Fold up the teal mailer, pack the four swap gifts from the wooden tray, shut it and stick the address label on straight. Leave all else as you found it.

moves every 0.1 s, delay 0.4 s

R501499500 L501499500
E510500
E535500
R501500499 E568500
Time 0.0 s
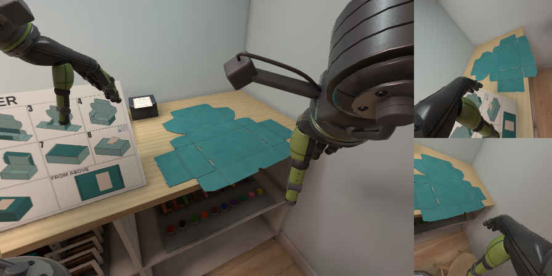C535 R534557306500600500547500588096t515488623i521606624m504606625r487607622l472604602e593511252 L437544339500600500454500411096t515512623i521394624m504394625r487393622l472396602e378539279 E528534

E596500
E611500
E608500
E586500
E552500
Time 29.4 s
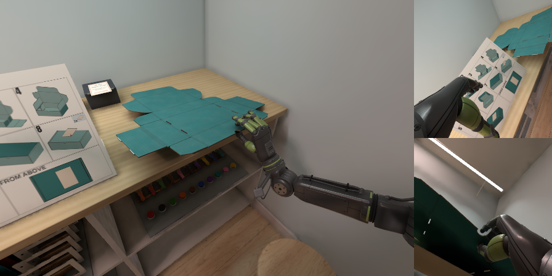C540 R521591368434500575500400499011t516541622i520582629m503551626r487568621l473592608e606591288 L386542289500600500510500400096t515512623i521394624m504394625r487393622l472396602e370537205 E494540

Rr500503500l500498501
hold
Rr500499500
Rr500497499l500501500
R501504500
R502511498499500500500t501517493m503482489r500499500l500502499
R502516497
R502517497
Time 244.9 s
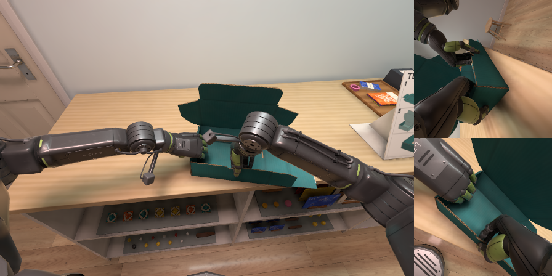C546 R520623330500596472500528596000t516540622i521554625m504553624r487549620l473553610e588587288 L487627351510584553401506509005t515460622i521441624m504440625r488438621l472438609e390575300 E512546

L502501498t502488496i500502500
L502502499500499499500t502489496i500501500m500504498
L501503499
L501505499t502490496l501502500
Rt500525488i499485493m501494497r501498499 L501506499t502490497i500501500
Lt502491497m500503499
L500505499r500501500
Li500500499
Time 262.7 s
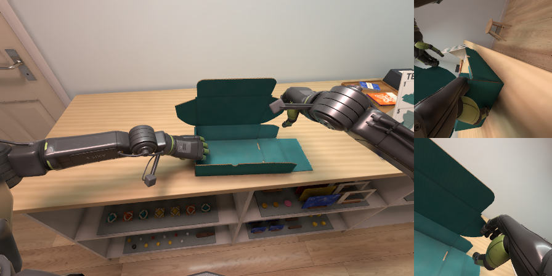C546 R556590358502594534505466594044t515517624i521576626m504576625r487577622l472579609e612575273 L487631352512584553401507510010t514462623i521437625m504437624r487438622l472436609e391577300 E512546

Lt504476488i500513495m500506498r500502500l500501500
Ll500501500
Lt504475488i499513495m500506498r501505498
hold
hold
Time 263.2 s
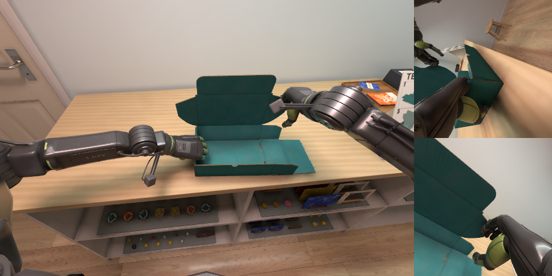C546 R556590358502594534505466594044t515517624i521576626m504576625r487577622l472579609e612575273 L487631352511584552401507510004t514459622i521440624m504440624r487440622l472439609e391577300 E512546

R497507493502500501500t500503500i500497500m500499500r500497500l500496500
R494515487503499502500t500511499i500493499m500497500r500494500l500493500
R492518487504499502500t501521496i500488498m500494499r500494500
R490519490504500502500t500502500i500495500m500496500l500495500
R487520493504500502500t499499501i500497500m500496500r500495500l500495500
R485521495504499502500t499496502i500498501m500491501r500495500l500495500
R483521499504499502500i500496500m500490500r500495500l500495500
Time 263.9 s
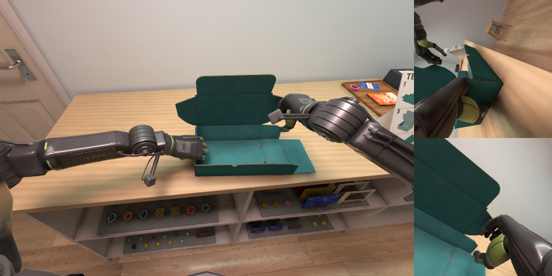C546 R554594355500593537505463593034t515524624i521571625m504574625r487572622l472574609e613578271 L487631352512584552401507510004t514459622i521440624m504440624r488441621l472440609e391577300 E512546

R480522503503500501500t500508500i500496500m500491500r500495500l500495500
R476523509503500501500t500504500i500495500m500494500r500495500l500495500
R473522514504499502500t500504500i500496500m500495500r500495500l500495500e479517512
R476521516504499502500t500503500i500495500m500495500r500495500l500495500 Lt503475488m501507497
R481520515504500502500t500504500i500495500m500495500r500495500l500495500
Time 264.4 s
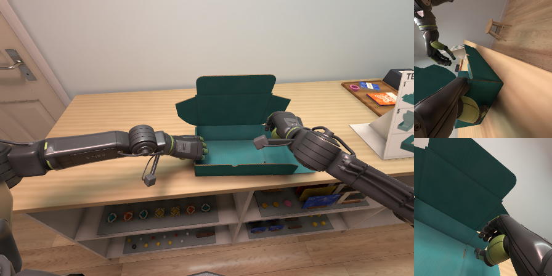C546 R547605353496590543506457590022t515527624i521565625m504564626r487566622l472567609e610587268 L487631352511584552401507510004t514459622i521440624m504440624r488441621l472440609e391577301 E512546

R486518512t500504500i500495500m500495500r500495500l500495500
R490516510502500501500t500504500i500495500m500495500r500495500l500495500
R492514509t500504500i500495500r500495500l501495500
R494514508502499500500t500504500i500496500r500496500
R496511508t500504500
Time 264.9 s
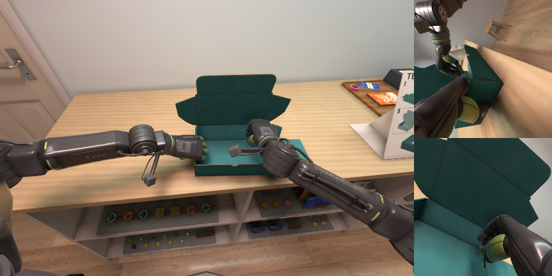C546 R535617361494587549507451587007t515534624i521558625m504555626r487558622l472559609e600597273 L487630352512584552401507510004t514459622i521440624m505440624r488441621l472440609e391577300 E512546

R497509507501500501500
R498505504t501509497i500494498m500498499
Rt502520492i499488495m500495497
Rt504529485i498482492m501492495
Rt504529485
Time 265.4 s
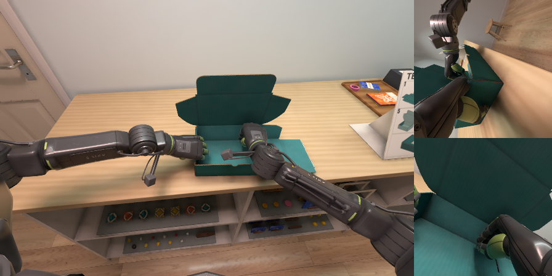C546 R530626367493585551507449586000t515540625i521552626m504550626r487551622l473553609e594601274 L487631352512584552401507510004t514459622i521440624m505440624r488441621l472440609e391577300 E512546

Ri498482491 Lt503479490i499511496m500506497r500503499
Lt502485494i499507498m500505498
Rt504525486 Lt501489496i499505499m500503499r500502499
Lt501492497i500504499
Lt501493498i500503499m500502499
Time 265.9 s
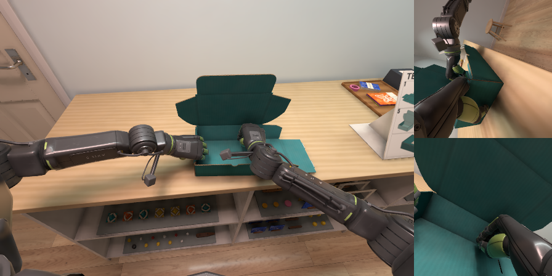C546 R530627368492585552507449586000t515546622i523551626m505549624r487551622l473553609e593602274 L487631352512584552401507510004t514459622i521440624m505440624r488441621l472440609e391577300 E512546

L498506499t500495498i500502499r500501500
L498507499t500496499i500501500m500501499
L498508500t500496499
L498509500i500501500
Lt501496499
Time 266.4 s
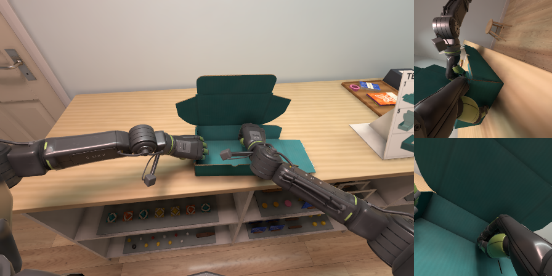C546 R530627368492585552507449586000t515547622i520552626m505549624r487551622l473553609e593602274 L487631352512584552401508510006t514460623i521439624m505440624r487441621l472440609e391577300 E512546

hold
Lt501497499
Lm500501500
L497508500i501500500
L497505500499500501500l500501500e501496502
L498502500495501502500
L499500501492501504500i499501500
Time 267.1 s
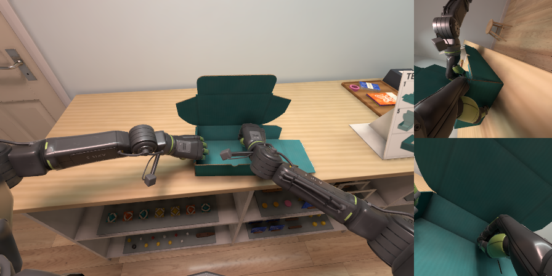C546 R530627368492585552507449586000t515547622i520552626m505549624r487551622l473553609e593602275 L488631352512584552401508510006t514461623i521439625m505440624r487441622l472440609e391577301 E512546

L500498501490501506500
L501498500492500509500
L502498499495500512500
L503498498499500514500
L502498498502500513500
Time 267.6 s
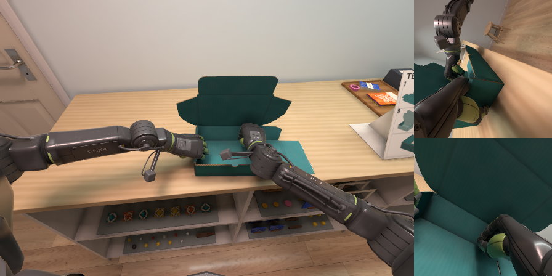C546 R530627368492585552507449586000t515547622i520552626m505549624r487551622l473553609e593602274 L487631351510589545401506511007t514461623i522438625m505440624r487441622l472440609e392574303 E512546

L501499498506500508500
L500500498509501502500r500501500
R500499499 L500500497507501499500t500497499
L500501498505501499500
L500502499504501500500
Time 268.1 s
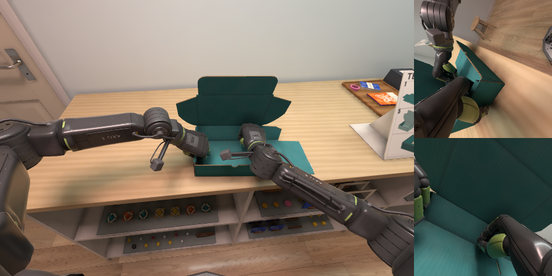C546 R530627367492585552507449586000t515547622i520552626m505549624r487551622l473553609e593602274 L487630351490592539402485511007t514461623i521438625m505440624r487442622l472440609e400571309 E512546

L500503498503501500500r500501500
L500504498503501500500
L500506499
L500506499501500500500t500496499m499499501
hold
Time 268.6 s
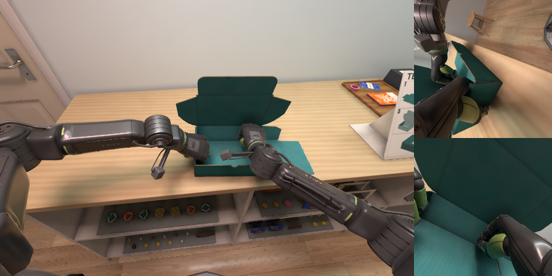C546 R530627367492585552507449586000t515547622i520552626m505549624r487551622l473553609e593602274 L487631351490586550402483510007t514461623i521438625m505440624r487443621l472440609e399572308 E512546

hold
L499506499500500501500
L499507499501500501500
L499508499501500501500e501500501
L498508500501500501500
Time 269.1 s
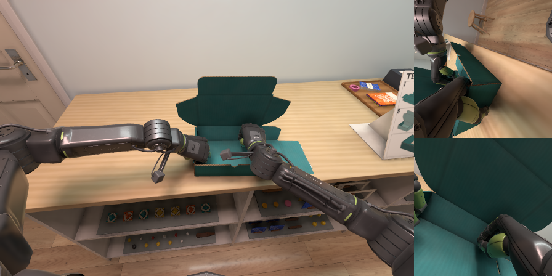C546 R530627368492585552507449586000t515547622i520552626m505549624r487551622l473553609e593602275 L488631351492584553402484510008t513463624i520440624m504440625r487443621l472440609e398573308 E512546

L498509500501500501500
L498509500501500501500
L497509500t503493499i501499501
L497509500
hold
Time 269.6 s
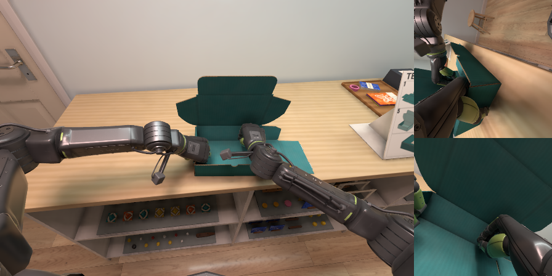C546 R530627368492585552507449586000t515547622i520552626m505549624r487551622l473553609e593602275 L488631351492583555402484510008t513463624i520441624m504440625r487443621l472440609e398573308 E512546

hold
L497505500497499502500
L497501500495499503500
L498499500494499502500t501492498i501501500m500502500r500501500l500502500
L499498500495499501500
L500498499495499501500
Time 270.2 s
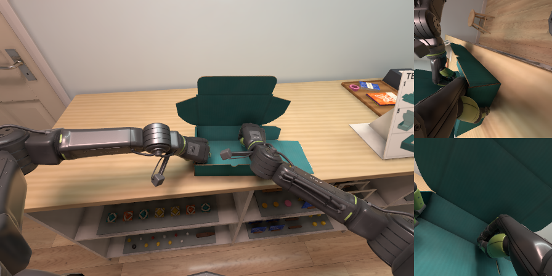C546 R530626368492585552507449586000t515547622i520552626m505549624r487551622l473553609e593602275 L488631351493582557402484510008t514464625i520442624m504440625r487443621l472440609e397573308 E512546

L501498499495499501500t500496499
L503498499t500499500i500501500
L504499499t500501500i500499500m500498500r500499500l500498500
L503499499t500503500i500497500m500496500r500496500l500496500
Lt500505500i500494500m500494500r500494500l500494500
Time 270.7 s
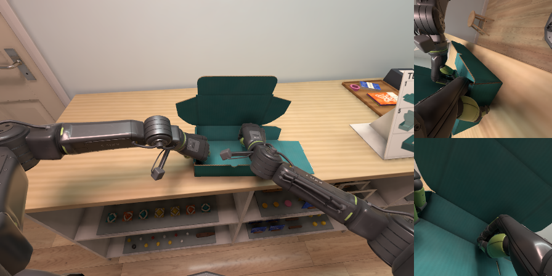C546 R530627367492585552507449586000t515547622i520552626m505549624r487551622l473553609e593602274 L487631351490586550402483510006t515461624i521439625m504441625r487444622l472442609e399571308 E512546

Lt500509499i500492500r500491500l500492500
Li500493500
Li500494500
Lt500501500
Li500497501
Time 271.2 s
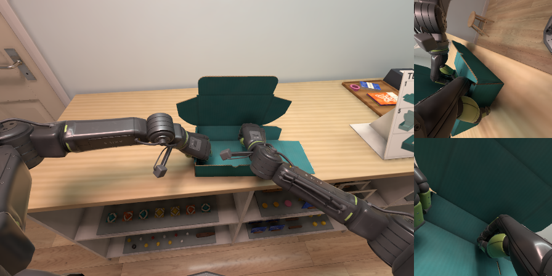C546 R530627367492585552507449586000t515547622i520552626m505549624r487551622l473553609e593602274 L488631351489588547402483510014t515465625i521436625m504437625r487441621l472439609e400571309 E512546

R500497498t504522489i499482492m499493497 L500499499499500500500t500495500i500502501r500505500l501504500
R500488490499500499500t503517492i499485494m499495498e504493503 L499497500493497498500i500509501
R499478482497501498500t503514494i499487495m500496498 L497495500487495496500i500499500r500505500l500505500
R497475478497501497500t503512495i499488495 L497495501484495494500t500497500r500504500l500504500
R494477476496501497500t503510496i500489496m501497499 L498496502484495493500t500498500i500504499r500501500l500501500
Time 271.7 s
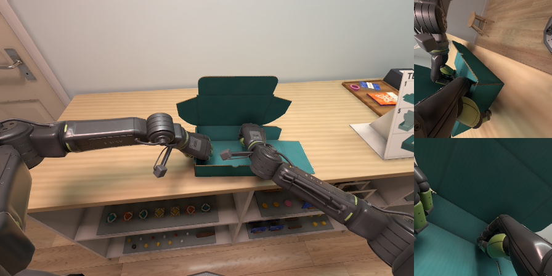C546 R530627367492585552507449586000t515547622i520552626m505549624r487551622l473553609e593602274 L488631351490588547402483510025t515472624i521430625m504434625r487434621l472433609e400571309 E512546

R491479475495500497500t502510496 L499497502484495493500t500494498i500509499m500502500r501501500
R488480474495499497500t502509496i500490496m500498498e497491509 L499498502485496493500t501490496i500510498m501503499r501502499
R486483473495499498500t502508496i500490496m500498498 L500499501487497494500t501490497
R484485473495499498500t502508497i500491497m500498499 L500499500489498496500i500505499m500502499r500503499l500501500
R481488476496499497500 L500499500491499497500t500495499
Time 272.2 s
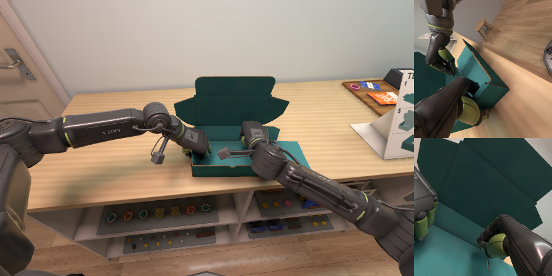C546 R529618360495587549507452587000t514545623i520552626m504549625r487551622l473553609e595599275 L487630351493596527401491506021t515468624i521430625m504435625r487439622l472439609e400571309 E512546

R479491479496499497500t502508497 L500499500492499497500
R477495482496499497500e479497515 L500499500495499498500m500501500l500501500
R476497484496500497500t501508497i498492497 Lt500495499
R475498486496500497500 Li500503499l500501500
R474499487497499497500 Lm500501500l500501500
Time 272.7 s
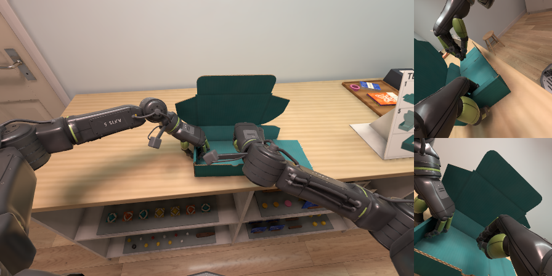C546 R520609344500592540503460592000t515545623i522552626m504549625r487551622l473553609e591596281 L487630351504600501400504501009t516462623i521439624m504438624r488441621l473439609e401574310 E512546

R474499489497499497500 Li500504499l500501500
R475499491497500498500t502507497 Lm500501500r500502499
R476500495 Ll500501500
R477502497e478498506 Lt501495498m500501500
R478505500
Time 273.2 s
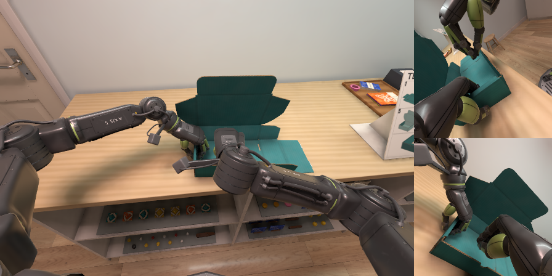C546 R507608336504594534500466594000t514544623i521552626m504549625r487551622l473553609e577596288 L487630351505600496400505500008t515462623i521440624m504439624r488441621l473440609e402574310 E512546

R480506502
R488504501
R497501499
hold
hold
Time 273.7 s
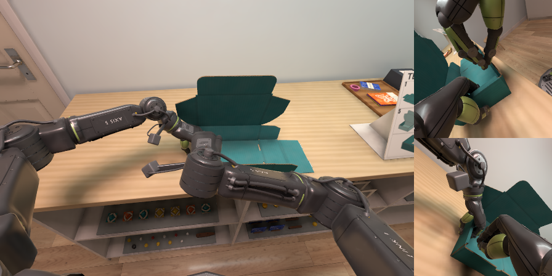C546 R493609334506595531499469595000t514544623i521551626m504549625r487551622l473553609e563595292 L487630351505600496400505500007t516462623i521441624m504440624r488441621l472441609e402574310 E512546

hold
hold
R501503500t503516494i499488495m500497498
R502507500t504525488i499483492m500494497
R502508500t505527486i499482491m501493496
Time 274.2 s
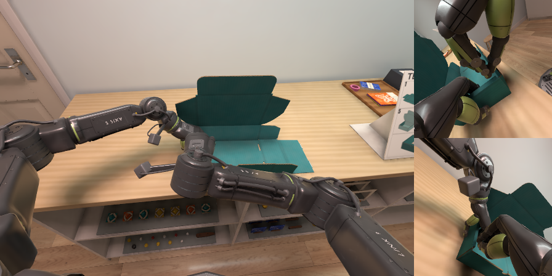C546 R490611335506595531499469595000t514544623i521551626m504549625r487551622l473553609e561596292 L488630351505600496400505500007t516462623i521441624m504440624r488442621l472441609e402574310 E512546

R501505499i499481491
R500504499m501493496 L501498499
R500506499
R499507498
hold
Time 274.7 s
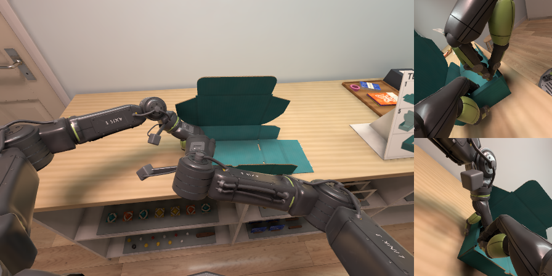C546 R490613335506595531499469595000t514547622i519552626m504549625r487551622l473553609e561597291 L487630351505600496400505500007t516462623i521441624m504440624r488442621l472441609e402574310 E512546

Lr500501500
Lt501494499
hold
hold
R501503498 Lt501493498i500503499m500501500l500501500
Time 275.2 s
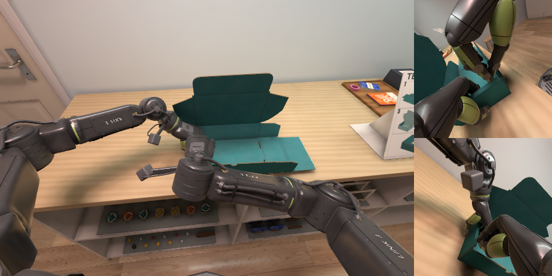C546 R490613335506594532500468595000t514548622i522552626m504549625r487551622l473553609e561598291 L487630351505600496400505500007t515463623i521441624m504440624r488442621l472441609e402574310 E512546

R501498497 Lr500501500
R501493497499499499500 Li500504499
R504488498i497482491 Lr500502499
R513486500501500500500t503515492i498488494m501497497r500502500l499502500e510492503 Lm500501500l500501500
R523485502502500500500t502500499i499497498m500504500r500505500l499505500
R534487504502500500500t501485502i498510500m500509500r501507499l500508500
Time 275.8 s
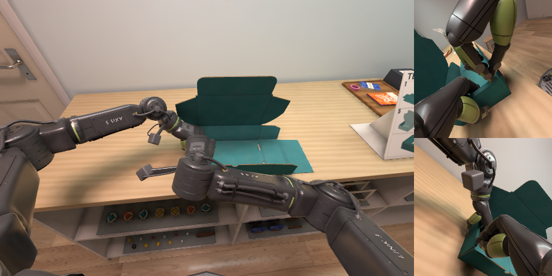C546 R490613335506595531499469595000t514548622i522552626m504549625r487551622l473553609e561597291 L488630351506600496400506500006t516462623i521441624m504441624r487442621l472442609e402574310 E512546

R541489506502500500500t501487503i500506500m500508501r500507500l500507500 Lm500501500
R541494508503499500500t500482503i500508500m500515502r500509500l500509500
R539497509504498501500t500492501i499506500m500507501e541496485
R538499511504498501500t500488500i499512500m500512500r500512500l500510500 Lt500493498m500501499
R537499513504498501500t500497500i499506500m500503499r500504500l500504500 Li499505499
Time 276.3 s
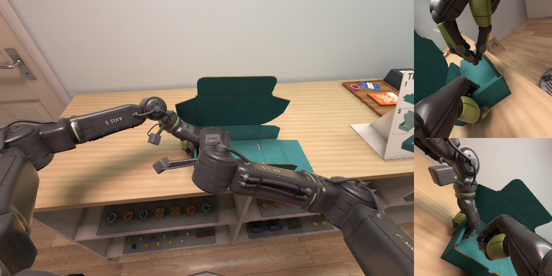C546 R502606336506594533499467594000t515541622i522556625m504555624r488556621l472559609e570594291 L488629351505600496400505500006t516462623i521442625m504441624r487442621l472442609e402574310 E512546

R537500514504497501500t500490500i500512500m500510500r500511500l500511500 Ll501501500
R537500515504497501500t500496500i500504500m500504500r500504500l500505500 Lm500502500
R537500516504498501500t500489500i500511500m500511500r500511500l500511500e532492478 Lr500501500
R538501516504498501500t500496500i500503500m500504500r500504500l500504500 Ll500501500
R539504515505497501500t500487500i500513500m500513500r500513500l501510500
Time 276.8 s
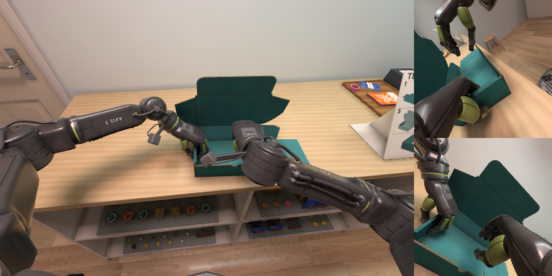C546 R522605343504592540496460592028t515525624i521568625m504568625r488569621l472570609e591593282 L487630351505600496400505500006t515462624i521442625m504441624r487442621l472442609e402574310 E512546

R539508514505496501500t500496500i500504500m500504500r500504500l500504500 Lt501492498
R539515514505495501500t500485500i500514500m500514500r500514500l501510499
R540522515505495501500t500496500i500504500m500503500r500503500l500503500 Lm500502499
R541527516505495502500t500485500i500514500m500514500r500513500l500512496e515498476
R539527515504495502500t500488500i500510500m500511500r500511500l499511496
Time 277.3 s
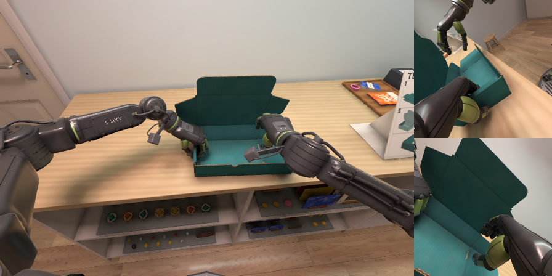C546 R541606352500589546492454588049t515515624i521579626m504579625r487580622l472582609e608590269 L487629351505600496400505500006t515462624i521442625m504442625r487442621l472443609e402574310 E512546

R524517509503497501500i500509500
R507505502
R499498499
hold
hold
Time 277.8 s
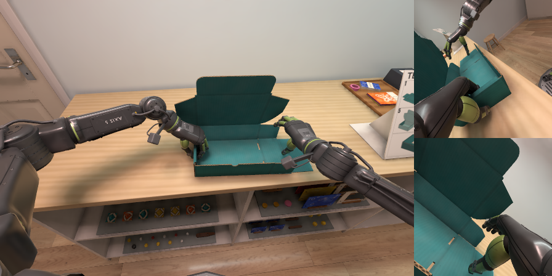C546 R564619362494584553485446583089t515495625i521599626m504598626r487599622l472599605e617588255 L487629351505600496400505500006t515462624i521442625m504442624r487442621l472443609e401574310 E512546

hold
R499499500
R498499500
hold
hold
hold
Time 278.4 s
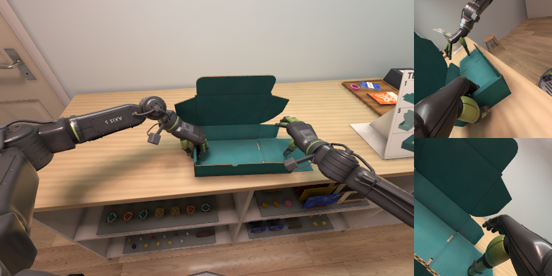C546 R564620362493584554484445582092t515493625i521600626m504600626r487601622l472599605e618589254 L487629351505600496400505500005t515462624i521442625m504442624r487442621l472443609e402574310 E512546

R497501511501499500500m500501500 Lt500492498i500506499m501503499l500502499
R495503522502498501500i500501500r500501500
R496504521503497501500
R497505513503497500500t500499500l500502499 Lt500490497i500506498m500503499
R498506505
R499505501m500501500r500501500
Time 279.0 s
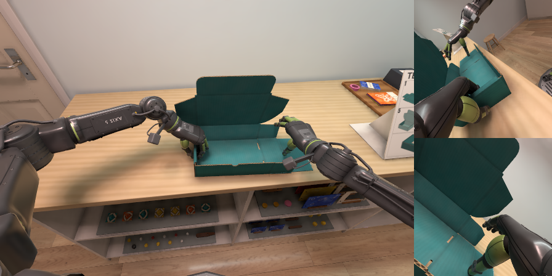C546 R563620364493583555484445582092t515493625i521600626m504600626r487601622l472599605e616590256 L487629351505600496400505500005t515462624i521442625m504442624r487442621l472443609e402574310 E512546

R500504499500500500500
R500504499t500501500i500499500m500499500r500499500l500499500
R500503499t500505501i500501500
R500503498502500500500t501513503i500496501m500496500r500497500l500499501
R500503497503500501500t501523503i500491502m500494500
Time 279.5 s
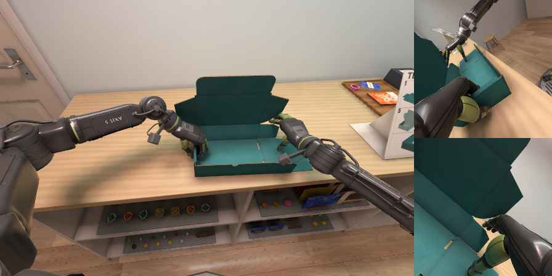C546 R562623371490582557481442579094t515492624i521601626m504601626r487602622l472601604e613592260 L487629351505600496400505500005t515463624i521443626m504443625r487443621l472444609e402574310 E512546

R500502496503500501500t501520502i500490502m500494500r500497500l499500500
R500501496504500501500t501525499i499486502m500493500r500497500l500498501
R500501495503500501500t501518498i500487502 Lm500503498l501500500
Rt501511497i500488501m500495500r500496500l500497501
Rt499484498i501491498m500492500r500488500l500490503
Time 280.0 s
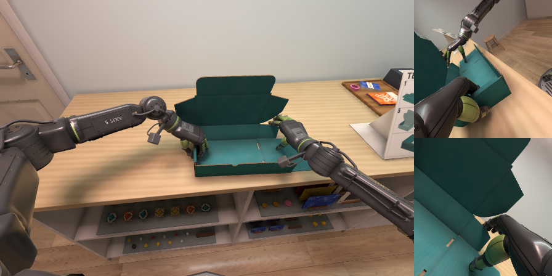C546 R562625371490581558481441579084t515500626i521600626m504599626r487600622l472598606e612594259 L487629351505600496400505500005t515463624i521442626m504443625r487443621l472444609e402574310 E512546

R499501498500500500500t499469499i501506497m500505500r500500499l500501500
Rt499471500i501511497m500509500r500505500l500505498
Rt500483499i501513498
Ri500505499r500503500 L500499499500500500500
Rt500492498i500500501
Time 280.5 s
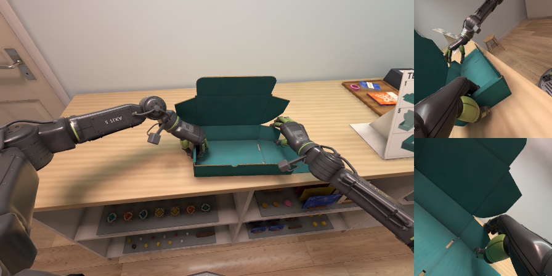C546 R562625370489578562482437576047t516526625i521588627m504588626r487592622l472593608e612597256 L487629351505600496400505500005t515463624i521443625m504443624r487443621l473443609e402574310 E512546

R501501499t500492498i499498501 Lt500492497i499504498m500503499
Rt500491499 Lt500493498r501500500
Rt500491498 Lt500494498m500502499
Rt500490498i500499500 Li500503499
Rt500490498
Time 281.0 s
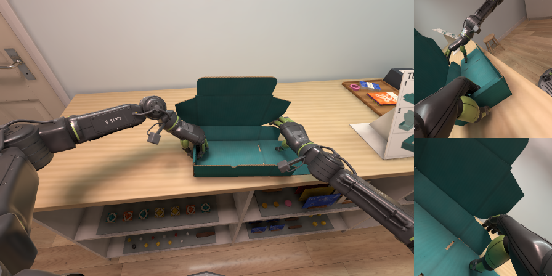C546 R562625369488578562482437576081t515502625i522599624m504597626r487597622l473596607e612598256 L487629351505600496400505500005t515463624i521443625m504443624r487442621l473443609e402574310 E512546

Rt500489498 Lt501494498
hold
R500502498501501500500t500489498 Lt501495499m500501500
R499504498504501499500
R498505497505501500500t500501500i500498500r500499500l500501500 Lr499500500
R499506497504501501500t500508501i500496501m500498500 Li500502499
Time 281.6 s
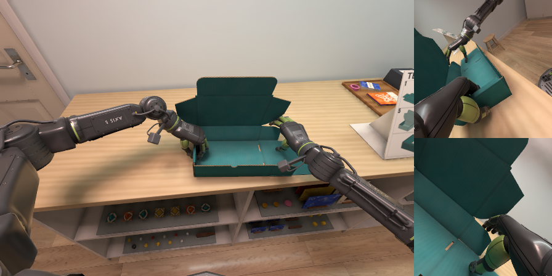C546 R562624370488578562482437576082t515499625i521597625m504597626r487597622l473596607e612598256 L487629351505600496400505500006t515463624i521443625m504442624r488442621l473443609e402574310 E512546

R499506497504501501500t502515501i500492501m500496500r500497500l500499501 Lm500502499
R500505497505500501500t502518500i500490501m500495500r500494500l500496502
R500503497504500501500t501513500i500491501
R500501497t500488499i500501500m500500499r500501500l500501500
Rr500503500
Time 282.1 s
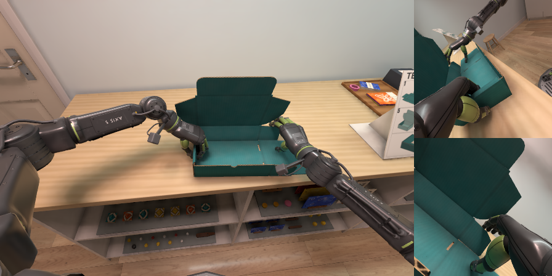C546 R561625369489574567483432572077t514504625i521595626m504596626r487596622l473597606e609602254 L487629351505600496400505500006t515464625i521442625m504442625r487442621l473443609e402574311 E512546

Ri501501499m500502500 Ll499500500
Rt500490499
Rt500490499
Rt500488499 L500500499504500501500
Rt500487498 L500500498510500504500
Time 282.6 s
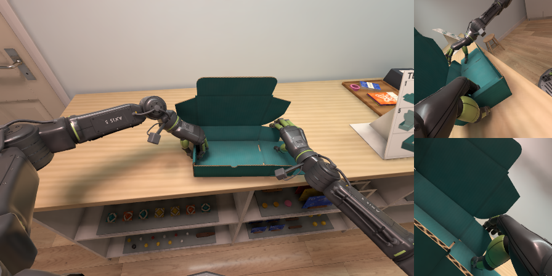C546 R561625368488570570484429569070t515508625i521594626m504593625r487594622l473594607e607607251 L487629351505600496400505500006t516464625i521442625m504442624r487442621l473443609e402574310 E512546

Rt500486498 L501500497515501506500
Rt500486498 L501500497516501506500
Rt500486498 L501500497516501505500e496491499
Rt500485498 L501500497515503505500
L501501497514504506500t499494498i500502500
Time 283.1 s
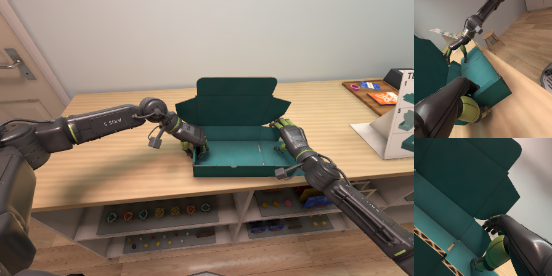C546 R561625368488570570484429569073t515506625i521594625m504594625r487594622l473594607e607607251 L487629351502600503400502501006t516463625i521442625m504442624r487442621l472443609e401573310 E512546

Rt500485498 L501501497514503507500
Rt500484497 L501502497513503505500
L500503497512502502500
Rt500484496 L500503497509501500500
Rt500484497 L500504498505501500500
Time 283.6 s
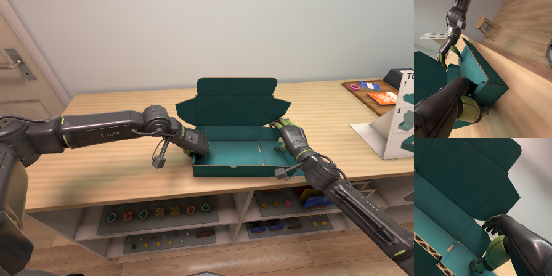C546 R561624369488570570484429568076t515503625i521594625m504594625r487594622l473594607e607607251 L487630351493594532400491504006t516463625i521442625m504442624r487442621l472443609e399570310 E512546

Rt500484497 L500505499502501500500
Rt501484497 L500506499501500500500
Rt501485496 L500505499501500500500t501495499i499504499
hold
Rt501486496 L499504500
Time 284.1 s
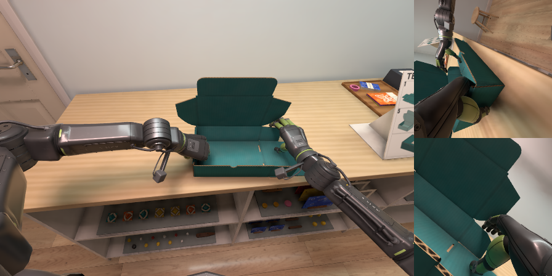C546 R561624369488570570484429568077t515501624i522594625m504594625r487594622l473594607e607607252 L487631351490586550401486505006t514463624i521442625m504443624r487442621l472443609e398571308 E512546

Rt501488497 Lt503493498i500502499m500499501
Rt501489497
R501502497497500499500t500501501i499495501m500498500r500496500l500498501 Lt503484495i500504499m500501500r501501500l501501500
R502497496491500498500t500516502i499488501m500495500r500493500l500495502 Lt504475490i500510497m500505498r501502499
R503493494487499497500t501530500i499481500m500491499 Lt505467484i500515494m500507497r501503499l501502500
R503492492486499496500t501532498i500481500m500492500
